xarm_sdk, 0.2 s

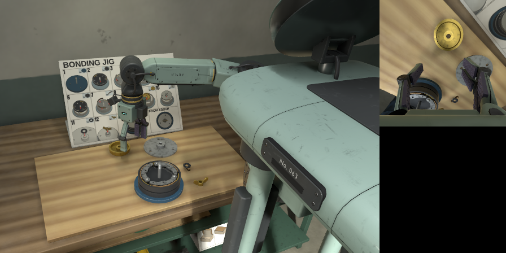R 645 220 84, -1 0 -100, 66 -75 0, 86. Base. Camera -271 462 726, 77 -37 -52, -39 -92 8
arm.set_servo_cartesian([645.4, 219.9, 84.3, -179.8, 0.6, 41.5])
arm.set_gripper_position(612)
base.move(0.0, 0.0, 0.0)

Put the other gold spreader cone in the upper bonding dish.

arm.set_servo_cartesian([679.1, 238.7, 71.3, -180.0, 0.0, 41.8])
arm.set_gripper_position(611)
base.move(-0.1, 0.1, 0.0)
